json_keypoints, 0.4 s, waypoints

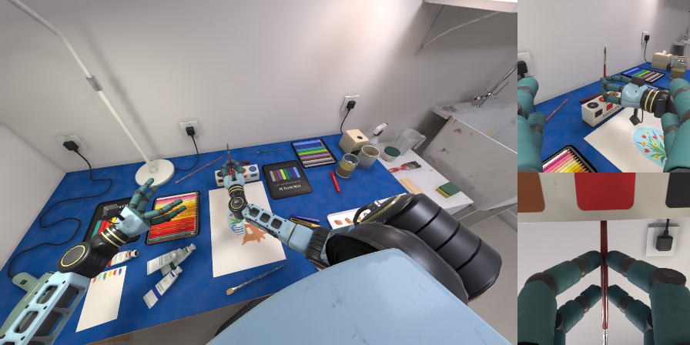R 620 -239 118, 94 -34 -3, 34 94 2, 1, tips 19 -9 131, 19 9 131, -19 10 130, -19 -9 131. L 521 25 225, 38 -93 0, -93 -38 0, 112, tips 19 66 131, 19 -66 131, -19 -66 131, -19 66 131. Base. Head -34 49. Camera 118 -44 670, 54 -37 -75, -56 -83 0
{"right": {"points": [506.7, -197.8, 121.1, 616.0, -248.6, 117.9, 623.2, -228.5, 118.3], "thumb": [18.6, -8.6, 131.1], "index": [18.6, 9.0, 130.9], "middle": [-18.6, 9.6, 130.2], "ring": [-18.6, -8.9, 130.6]}, "left": {"points": [476.2, 136.3, 225.3, 460.2, 0.3, 224.9, 582.3, 49.8, 225.0], "thumb": [18.6, 66.0, 131.1], "index": [18.6, -66.1, 131.0], "middle": [-18.6, -66.1, 131.1], "ring": [-18.6, 66.1, 131.1]}, "base": [0.0, 0.0, 0.000], "head": [-0.599, 0.852]}

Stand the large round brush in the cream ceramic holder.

{"right": {"points": [506.5, -197.4, 111.9, 615.9, -247.5, 108.5, 622.7, -228.6, 108.9], "thumb": [18.6, -3.3, 129.2], "index": [18.6, 0.9, 127.5], "middle": [-18.6, 3.2, 127.6], "ring": [-18.6, -3.0, 127.7]}, "left": {"points": [476.2, 136.1, 225.4, 460.2, 0.1, 224.9, 582.2, 49.6, 225.0]}, "base": [0.1, 0.0, 0.000]}
